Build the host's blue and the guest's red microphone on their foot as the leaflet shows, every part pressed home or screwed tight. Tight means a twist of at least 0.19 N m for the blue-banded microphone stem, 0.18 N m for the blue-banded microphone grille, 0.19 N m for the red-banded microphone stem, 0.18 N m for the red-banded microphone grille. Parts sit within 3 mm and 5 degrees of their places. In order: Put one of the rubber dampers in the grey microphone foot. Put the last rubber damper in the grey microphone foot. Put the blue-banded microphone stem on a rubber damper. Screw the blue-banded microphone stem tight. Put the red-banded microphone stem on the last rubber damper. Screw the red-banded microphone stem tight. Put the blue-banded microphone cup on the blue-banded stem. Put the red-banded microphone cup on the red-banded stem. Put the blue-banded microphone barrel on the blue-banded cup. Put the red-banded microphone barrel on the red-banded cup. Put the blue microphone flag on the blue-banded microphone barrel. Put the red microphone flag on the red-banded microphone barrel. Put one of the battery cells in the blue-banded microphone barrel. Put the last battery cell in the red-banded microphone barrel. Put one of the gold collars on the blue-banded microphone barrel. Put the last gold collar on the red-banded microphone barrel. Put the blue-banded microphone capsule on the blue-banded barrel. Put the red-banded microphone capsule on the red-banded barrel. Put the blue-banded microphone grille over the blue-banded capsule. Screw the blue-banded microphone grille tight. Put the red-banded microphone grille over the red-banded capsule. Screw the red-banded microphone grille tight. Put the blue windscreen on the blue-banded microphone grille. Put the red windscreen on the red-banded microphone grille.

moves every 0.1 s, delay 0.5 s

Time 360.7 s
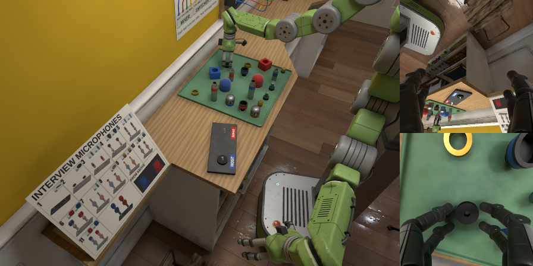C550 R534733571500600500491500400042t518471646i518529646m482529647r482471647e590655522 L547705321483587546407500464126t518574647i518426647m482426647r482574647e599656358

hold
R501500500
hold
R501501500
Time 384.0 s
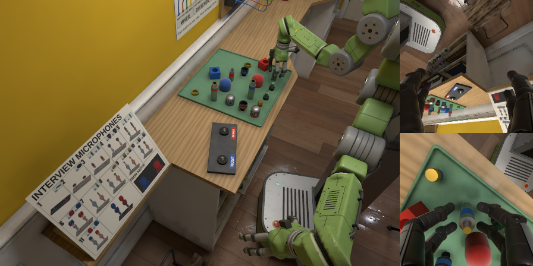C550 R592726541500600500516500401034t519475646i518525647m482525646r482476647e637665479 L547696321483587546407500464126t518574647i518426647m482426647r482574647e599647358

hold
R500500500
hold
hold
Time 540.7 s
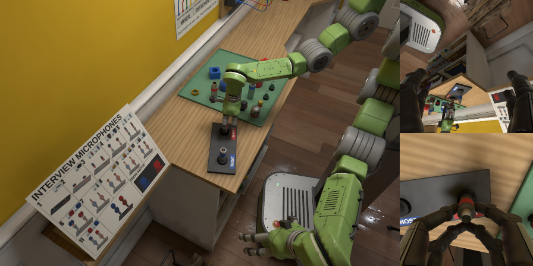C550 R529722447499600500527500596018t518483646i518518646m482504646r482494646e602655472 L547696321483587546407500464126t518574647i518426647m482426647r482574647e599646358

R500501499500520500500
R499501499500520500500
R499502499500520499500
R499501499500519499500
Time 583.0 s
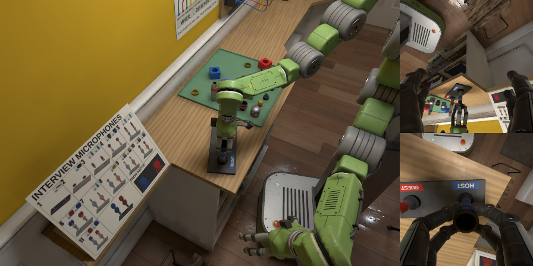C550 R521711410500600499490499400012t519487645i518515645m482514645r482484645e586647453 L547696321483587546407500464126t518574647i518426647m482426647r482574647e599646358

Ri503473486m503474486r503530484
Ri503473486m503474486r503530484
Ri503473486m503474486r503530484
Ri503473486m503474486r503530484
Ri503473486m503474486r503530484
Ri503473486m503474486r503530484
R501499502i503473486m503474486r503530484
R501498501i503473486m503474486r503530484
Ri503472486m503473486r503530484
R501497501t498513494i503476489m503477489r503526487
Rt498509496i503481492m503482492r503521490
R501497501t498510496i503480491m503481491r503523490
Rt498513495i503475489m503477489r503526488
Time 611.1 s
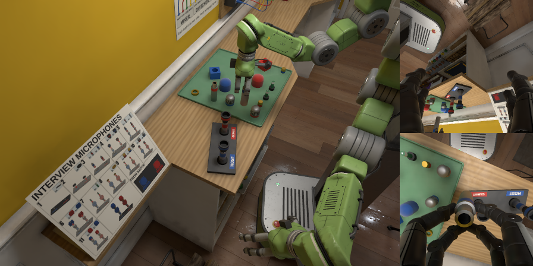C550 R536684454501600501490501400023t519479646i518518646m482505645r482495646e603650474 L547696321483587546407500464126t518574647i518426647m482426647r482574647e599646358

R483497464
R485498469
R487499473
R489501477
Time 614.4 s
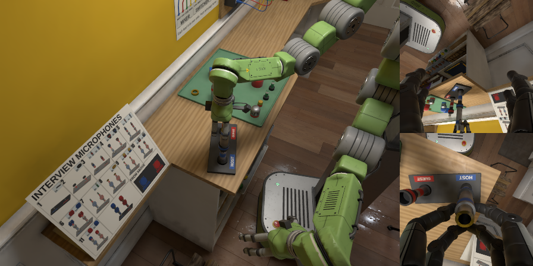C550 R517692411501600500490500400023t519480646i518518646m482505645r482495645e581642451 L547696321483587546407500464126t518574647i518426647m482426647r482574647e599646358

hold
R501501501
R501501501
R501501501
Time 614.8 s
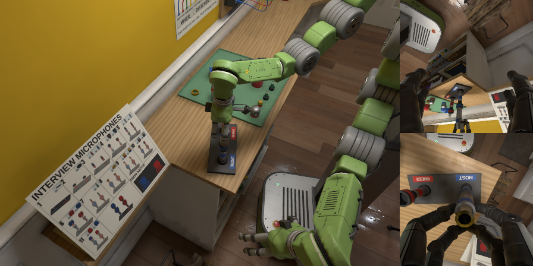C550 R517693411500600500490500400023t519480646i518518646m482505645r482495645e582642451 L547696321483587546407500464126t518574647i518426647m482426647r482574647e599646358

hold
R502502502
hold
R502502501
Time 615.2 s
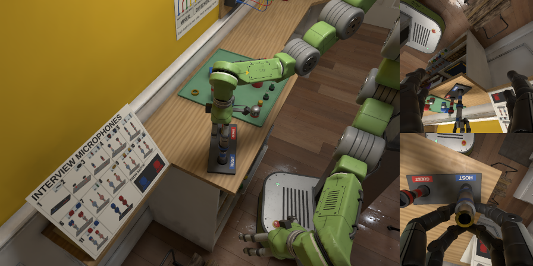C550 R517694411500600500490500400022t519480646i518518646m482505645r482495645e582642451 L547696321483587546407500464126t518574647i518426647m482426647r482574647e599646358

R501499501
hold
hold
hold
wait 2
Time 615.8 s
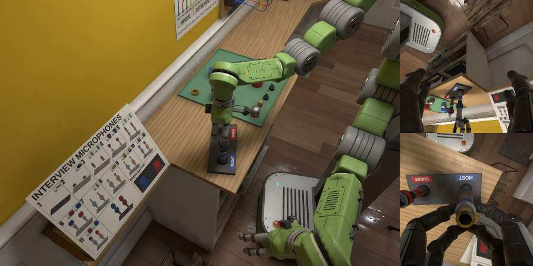C550 R517695411501600500490500400022t519480645i518518646m482505645r482495645e582642451 L547696321483587546407500464126t518574647i518426647m482426647r482574647e599646358

R502500501
R502501501
R501502501
R501503501
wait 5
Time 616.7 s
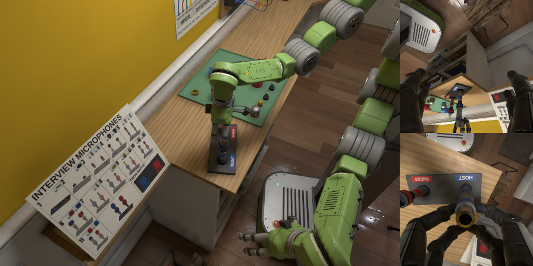C550 R517695411501600500490500400022t519480645i518518646m482505645r482495645e581642451 L547696321483587546407500464126t518574647i518426647m482426647r482574647e599646358

R502502502
R502501502
R502500501
hold
R502499502
R502498502
hold
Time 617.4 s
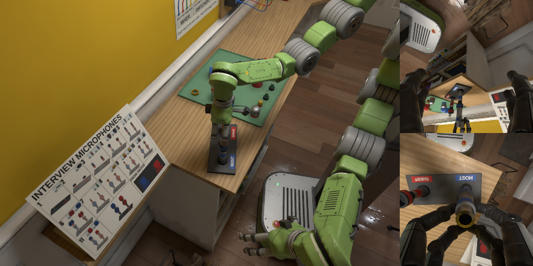C550 R517695411501600500491500400022t519480645i518519646m482505645r482495645e581642451 L547696321483587546407500464126t518574647i518426647m482426647r482574647e599646358

hold
hold
hold
hold
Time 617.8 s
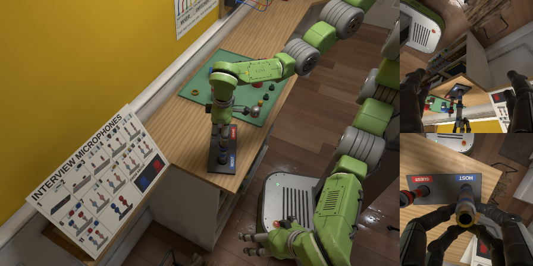C550 R517695411501600500490500400023t519480645i518519646m482505645r482495645e582643452 L547696321483587546407501464126t518574647i518426647m482426647r482574647e599646358

R501498501
R501497501
R501496501
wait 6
R502498501
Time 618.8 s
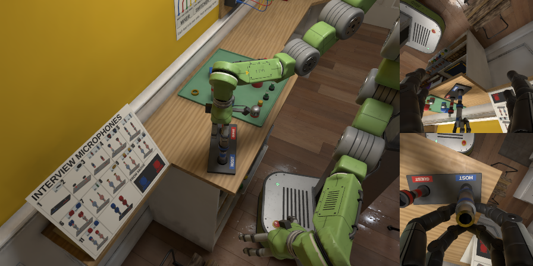C550 R517695411500600500490500400023t519480645i518519646m482505645r482495645e582643452 L547696321483587546407501464126t518574647i518426647m482426647r482574647e599646358

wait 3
R501499501t500513495i500480492m500482490r500518490
Rt500502499i500496499m500497499r500503499
Rt500499500i500501500m500501500r500499500
Rt500499500i500501500m500501500r500499500
Rt500499500i500502500m500501500r500499500
Rt500498500i500502500m500502500r500498500
R502499501t500492500i500507500m500510500r500490500
Rt500489500i500509499m500519500r500481500
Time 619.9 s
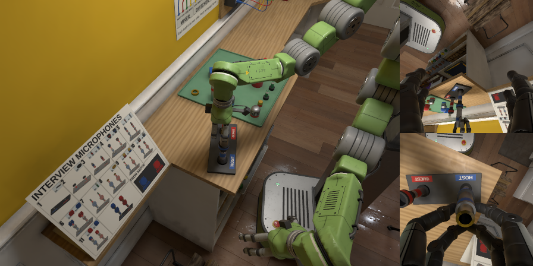C550 R517694411500600500490500400027t519478646i518521647m482507646r482493646e582642451 L547696321483587546407500464126t518574647i518426647m482426647r482574647e599646358

Rt500493501i500506500m500518501r500481501
Rt500498500i500502500r500487500
Rt500502500m500506500
Rt500504500
hold
Rr500499500
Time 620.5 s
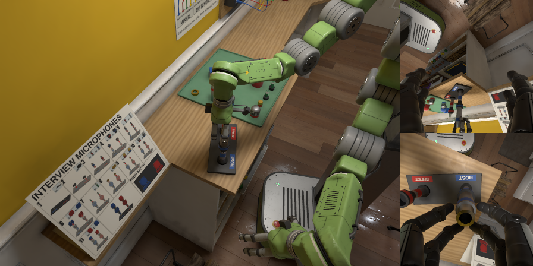C550 R517694411501600500490500400043t519469646i518528646m482519646r482481646e582642451 L547696321483587546407500464126t518574647i518426647m482426647r482574647e599646358

hold
R501497501
R501492501
R501486501
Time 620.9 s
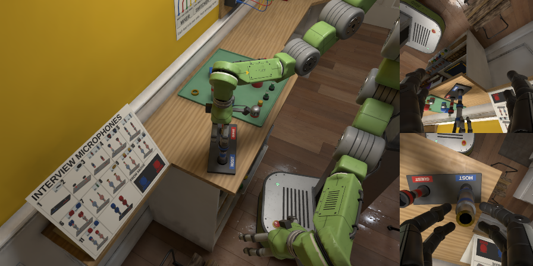C550 R517694411501600500490500400042t519471646i518529647m482528647r482472646e582642451 L547696321483587546407500464126t518574647i518426647m482426647r482574647e599646358

R502482501
R501478502
R501474504
R501476510
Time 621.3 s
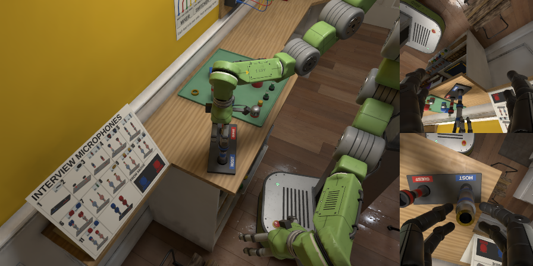C550 R516693411500600500490500400041t519472646i518529647m482528646r482472646e582642451 L547696321483587546407500464126t518574647i518426647m482426647r482574647e599646358

R501486524
R501496537
R500501545
R499503548
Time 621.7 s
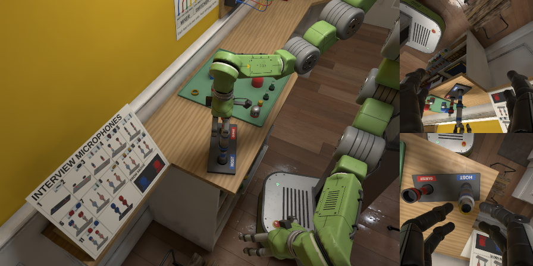C550 R516684411500600500491500400041t519472646i518529647m482528646r482472646e581640451 L547696321483587546407500464126t518574647i518426647m482426647r482574647e599646358

R499506549
R499508549
R498510548
R498511547
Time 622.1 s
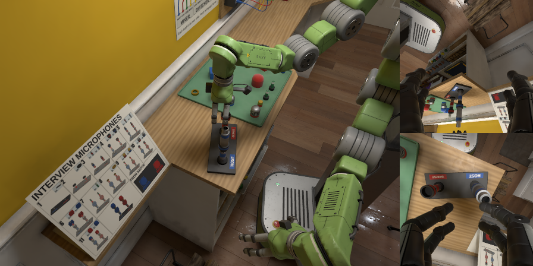C550 R516681425500600500490500400041t519472646i518529647m482528646r482472646e582643458 L547696321483587546407501464126t518574647i518426647m482426647r482574647e599646358

R498513547
R498514548
R497514548
R497514547
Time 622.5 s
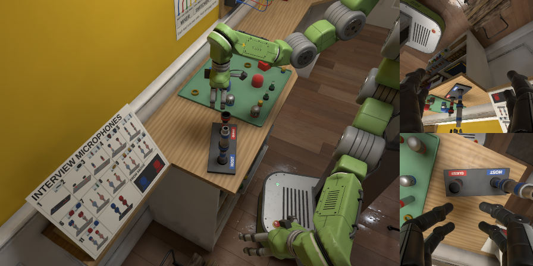C550 R515684446500600499491499400041t519472646i518529647m482528646r482472646e585647468 L547696321483587546407500464126t518574647i518426647m482426647r482574647e599646358

R497514546
R497514545
R497514545
R497514545
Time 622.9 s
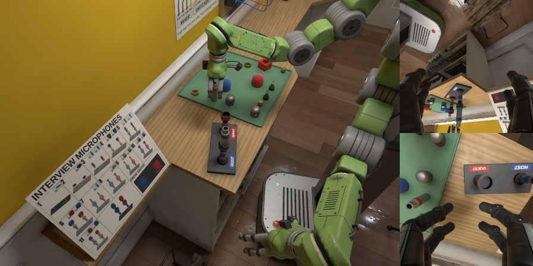C550 R513690466501600500491500400041t519472646i518529647m482528646r482472646e586650477 L547696321483587546407500464126t518574647i518426647m482426647r482574647e599646358

R498516543
R498520537
R499526524
R500529512
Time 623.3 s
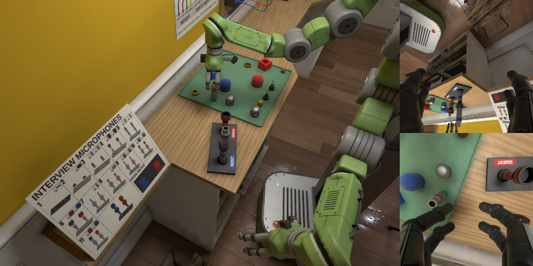C550 R511697486501600500491500400041t519472646i518529647m482528646r482472646e586651485 L547696321483587546407500464126t518574647i518426647m482426647r482574647e599646358

R501527504
R501522501
R501519500
R502514500
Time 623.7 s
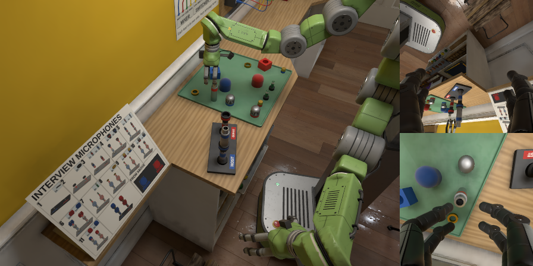C550 R510706501501600500491500400041t519472646i518529647m482528646r482472646e585652491 L547696321483587546407500464126t518574647i518426647m482426647r482574647e599646358

R502509500
R501505501
hold
hold
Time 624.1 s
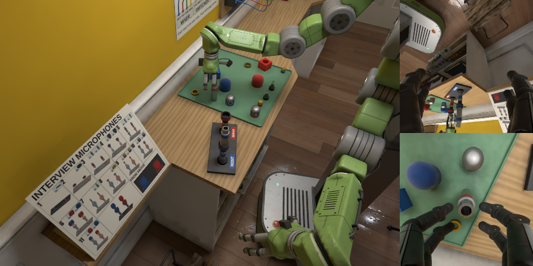C550 R510717502501600500490500400041t519472646i518529647m482528646r482472646e585653491 L547696321483587546407500464126t518574647i518426647m482426647r482574647e599646358

hold
hold
Rt500501500i500498500m500499500r500501500
Rt500505500i500495500m500495500r500504500
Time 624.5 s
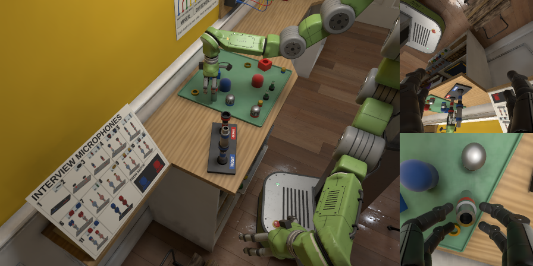C550 R510720502501600500490500400041t519472646i518529647m482528646r482472646e586653491 L547696321483587546407500464126t518574647i518426647m482426647r482574647e599646358

hold
Rt500504500i500495500m500495500r500504500
Rt500504500i500495500m500495500r500504500
Rt500504500i500495500m500495500r500504500
Rt500504500i500495500m500495500r500504500
Rt500499500i500500499m500495500r500504500
Ri500500499m500495500r500504500
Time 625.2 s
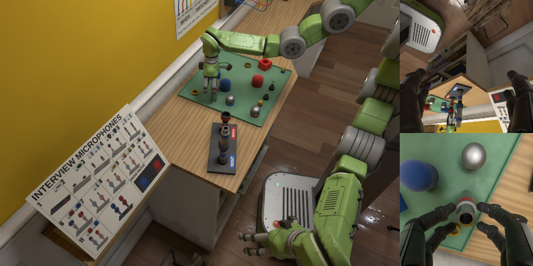C550 R510720502501600500490500400031t519477646i518524647m482524646r482475646e586653491 L547696321483587546407500464126t518574647i518426647m482426647r482574647e599646358

Rm500495500r500504500
Rm500495500r500504500
Ri500501500m500495500r500504500
Rm500495500r500504500
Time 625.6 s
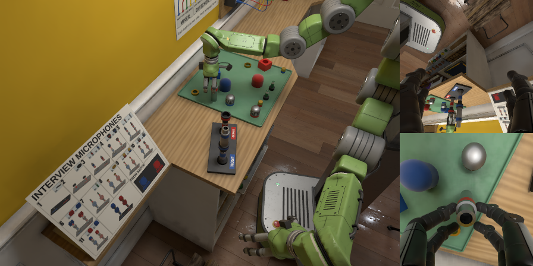C550 R510719502501600500490500400027t519479647i518522647m482518646r482480646e586653491 L547696321483587546407500464126t518574647i518426647m482426647r482574647e599646358

Rm500495500r500504500
Rm500495500r500504500
Rm500495500r500504500
Rm500496500r500504500
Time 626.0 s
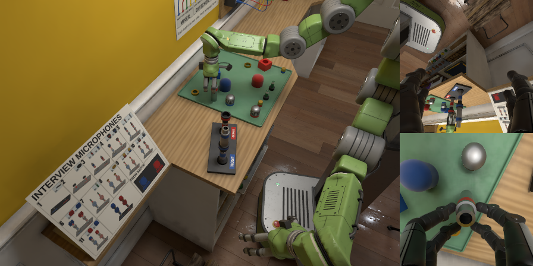C550 R510720502501600500490500400029t519477647i518522646m482513647r482484646e586653491 L547696321483587546407500464126t518574647i518426647m482426647r482574647e599646358

Rr500504500
Rr500504500
Rr500505500
Rt500503499i500496499m500495498r500504498
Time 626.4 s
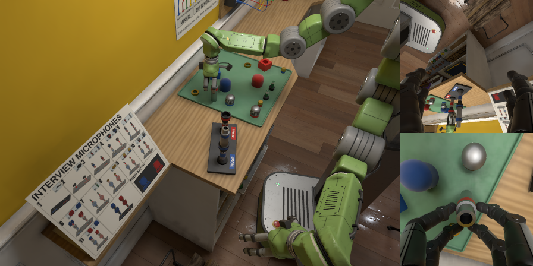C550 R510720502501600500490500400030t519477647i518523646m482507647r482489646e586653491 L547696321483587546407500464126t518574647i518426647m482426647r482574647e599646358

Rt500512496i500483495m500482491r500516492
Rt500504500i500497500m500498499r500504499
Rt500505498i500492498m500490495r500510496
Rt500514495i500480493m500479488r500522489
Rt500522490i500469485m500468479r500532480
hold
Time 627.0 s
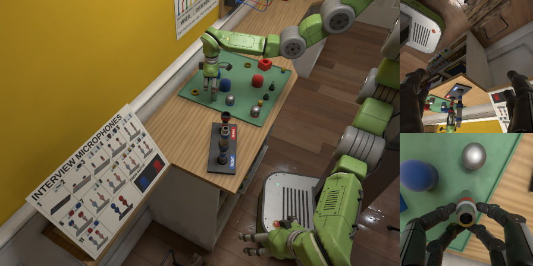C550 R510720502501600500490500400028t519478646i518522646m482505647r482493647e586653491 L547696321483587546407500464126t518574647i518426647m482426647r482574647e599646358

Rt500522491i500469485m500468479r500531480
hold
hold
R501496500t500521491
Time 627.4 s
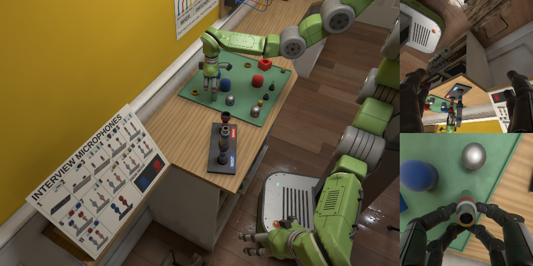C550 R510720502501600500490500400024t519480646i518520646m482504646r482494646e586653491 L547696321483587546407500464126t518574647i518426647m482426647r482574647e599646358

R501493500
R501488501
R501484501
R502479501
R502476501
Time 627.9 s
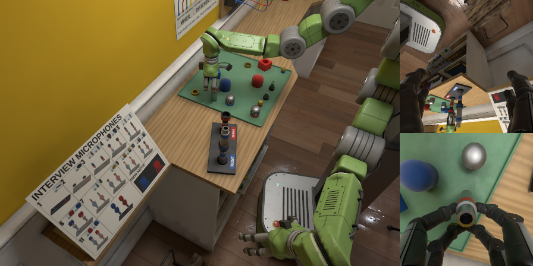C550 R510720502501600500490500400023t519481646i518520646m482504646r482494646e586653491 L547696321483587546407500464126t518574647i518426647m482426647r482574647e599646358

R501470501
R501467499
R502463495
R503460489
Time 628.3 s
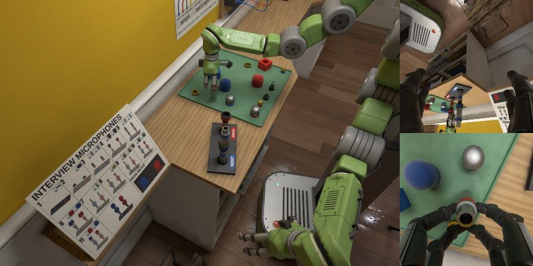C550 R510714502500600500490500400023t519481646i518520646m482504646r482494646e586653491 L547696321483587546407500464126t518574647i518426647m482426647r482574647e599646358

R505463478
R507469466
R509479456
R510488451
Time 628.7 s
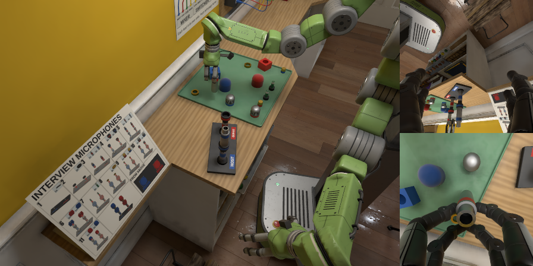C550 R510701501500600500490500400023t519481646i518520646m482504646r482494646e585651491 L547696321483587546407500464126t518574647i518426647m482426647r482574647e599646358

R510494451
R510496452
R510497456
R510497460
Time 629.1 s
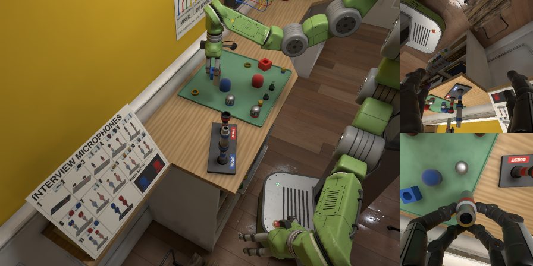C550 R512687490500600500490500400023t519481646i518520646m482504646r482494646e586649485 L547696321483587546407500464126t518574647i518426647m482426647r482574647e599646358

R508496465
R507496469
R506499474
R506503479
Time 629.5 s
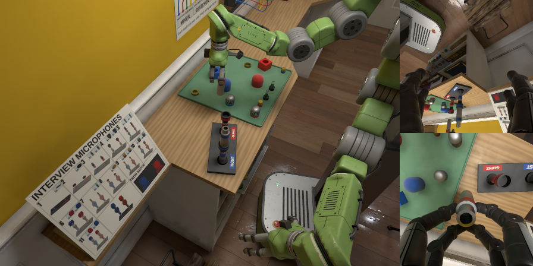C550 R516685469500600501490501400023t519481646i518520646m482504646r482494646e588649477 L547696321483587546407501464126t518574647i518426647m482426647r482574647e599646358

R504507487
R503509494
R502508498
R501505500
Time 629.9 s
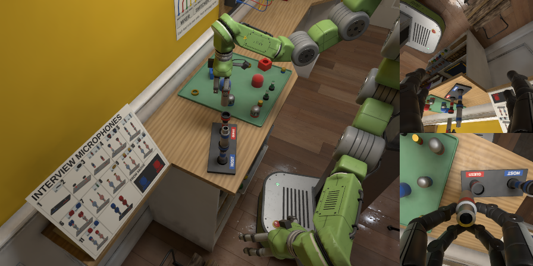C550 R519684454500600501490501400023t519481646i518520646m482504646r482494646e589649472 L547696321483587546407500464126t518574647i518426647m482426647r482574647e599646358

R501502501
hold
hold
hold
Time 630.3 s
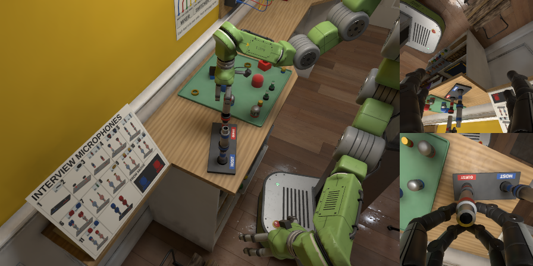C550 R520687448501600500490500400023t519481646i518520646m482504646r482494646e590651470 L547696321483587546407500464126t518574647i518426647m482426647r482574647e599646358

R502501501
R502502501
R502502501
R501502501
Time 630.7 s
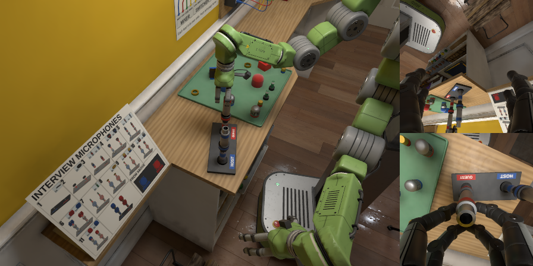C550 R520688448500600500490500400023t519481646i518520646m482504646r482494646e590651470 L547696321483587546407500464126t518574647i518426647m482426647r482574647e599646358

R501502501
R501501501
R501501501
R501501501
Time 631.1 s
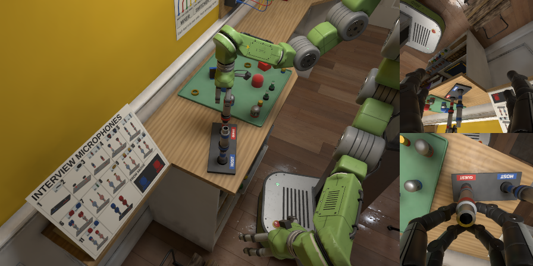C550 R520689448501600500490500400023t519481646i518520646m482504646r482494646e590652470 L547696321483587546407500464126t518574647i518426647m482426647r482574647e599646358

R501501501
R501502501
R501502501
R502502501
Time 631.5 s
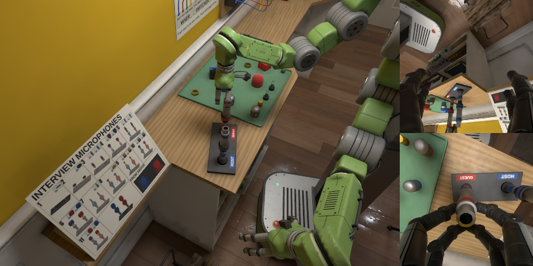C550 R520690449501600500490500400023t519481646i518520646m482504646r482494646e590652470 L547696321483587546407500464126t518574647i518426647m482426647r482574647e599646358

R502503501
R501503500
R501502500
R502502501
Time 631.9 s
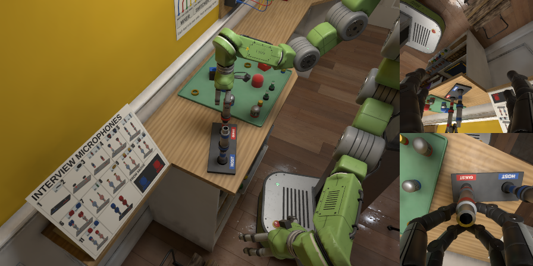C550 R520692449501600500490500400023t519481646i518520646m482504646r482494646e590653470 L547696321483587546407500464126t518574647i518426647m482426647r482574647e599646358

R502503502
R501502501
R501501501
R502501501
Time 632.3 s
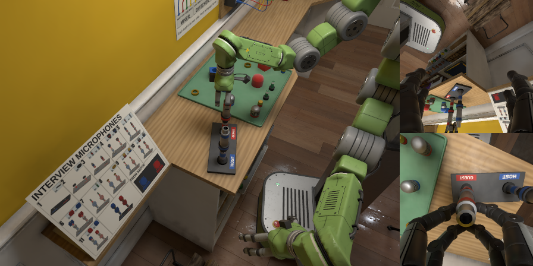C550 R520693448501600500490500400023t519481646i518520646m482504646r482494646e590653470 L547696321483587546407500464126t518574647i518426647m482426647r482574647e599646358

R502501501
R501502501
R501503501
R501503501
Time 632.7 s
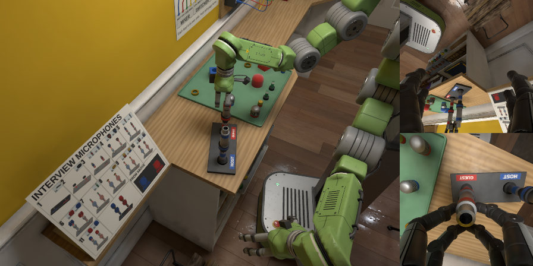C550 R520694449501600500491500400023t519481646i518520646m482504646r482494646e591654471 L547696321483587546407500464126t518574647i518426647m482426647r482574647e599646358

R502504501
R502504501
R501499501
hold
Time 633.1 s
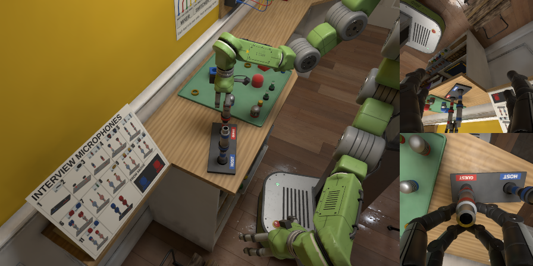C550 R520695449500600500490500400023t519481646i518520646m482504646r482494646e591654471 L547696321483587546407500464126t518574647i518426647m482426647r482574647e599646358

R501500501
hold
hold
hold
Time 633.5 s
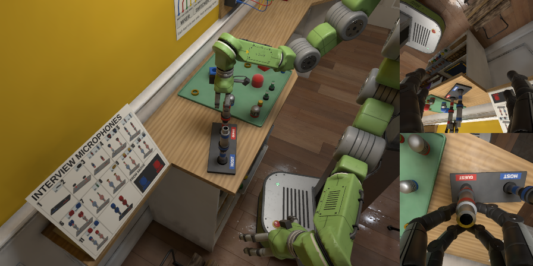C550 R520695448501600500490500400023t519481646i518520646m482504646r482494646e590654470 L547696321483587546407500464126t518574647i518426647m482426647r482574647e599646358

R502499501
R502498501
R501497501
hold
R502497501
hold
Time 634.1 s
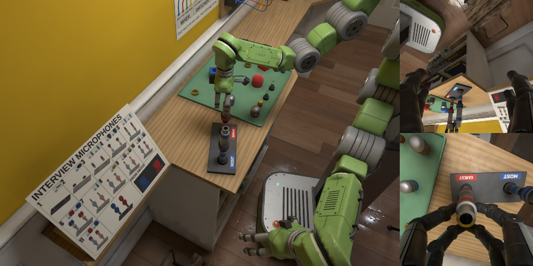C550 R520695448501600500490500400023t519481646i518520646m482504646r482494646e591654470 L547696321483587546407500464126t518574647i518426647m482426647r482574647e599646358

hold
hold
hold
R502499501
hold
